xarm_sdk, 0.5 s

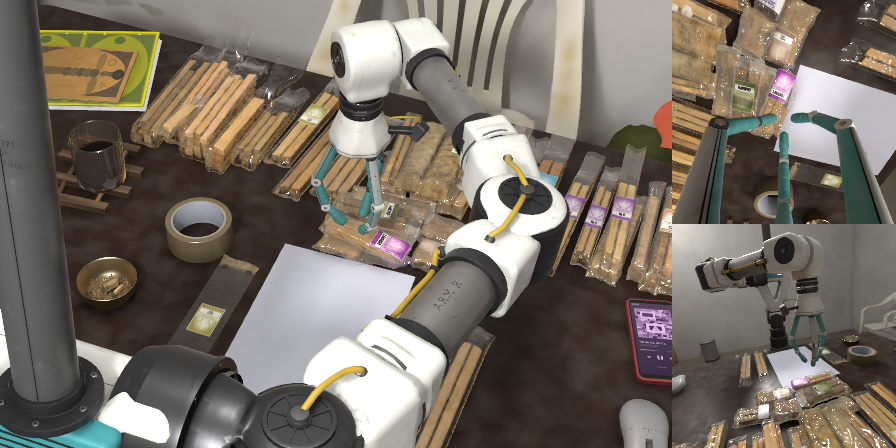R 680 -52 824, 0 0 -100, -97 22 0, 25, tips 0 -19 199, 16 9 200, -17 10 199. Camera -402 -393 1899, 68 24 -69, 34 -94 2
arm.set_servo_cartesian([680.2, -51.8, 824.5, 179.8, 0.0, -102.9])
arm.set_gripper_position(123)
arm.move_thumb(0.0, -19.2, 199.3)
arm.move_index(16.4, 9.2, 199.7)
arm.move_middle(-16.6, 9.6, 199.3)

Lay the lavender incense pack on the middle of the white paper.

arm.set_servo_cartesian([686.6, -62.4, 824.8, 180.0, -0.2, -102.6])
arm.set_gripper_position(122)
arm.move_thumb(0.0, -18.4, 199.3)
arm.move_index(16.3, 9.2, 199.8)
arm.move_middle(-16.7, 8.9, 199.2)
